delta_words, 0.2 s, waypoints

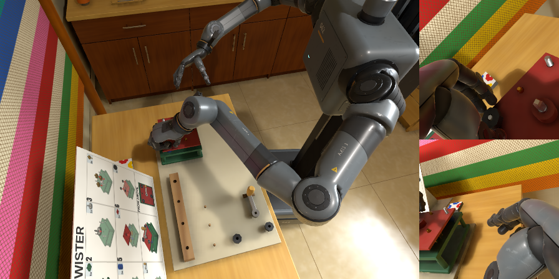R -50 712 728, 13 60 -79, -99 3 -13, 96, tips 17 -13 122, 29 106 123, 6 107 125, -18 107 121. L -123 712 449, 0 100 0, 100 0 1, 33, tips 17 -22 123, 26 -71 125, 6 -71 125, -13 -40 67. Base. Camera 827, 2 84 55, 100 -2 0

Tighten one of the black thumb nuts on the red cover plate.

R right 0t500500500 L right 0 tipaway 0 close 8t500496500i500505500m500505500r500500500 B500500500
